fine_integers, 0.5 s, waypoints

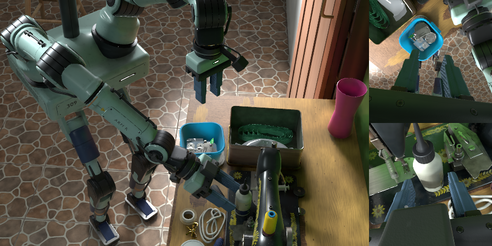R 629 10 49, 71 45 -54, 54 -84 0, 52. L 482 51 271, 0 0 -100, -2 -100 0, 34. Camera 1147 -531 1041, -57 43 -70, 62 78 -2
62888,1008,4940,-24388,-7201,-13367,5229,48185,5074,27064,31398,-316,40,3386

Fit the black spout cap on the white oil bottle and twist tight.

58346,-1986,6067,-24397,-7194,-13347,5229,48178,5070,27072,31399,-315,46,3386
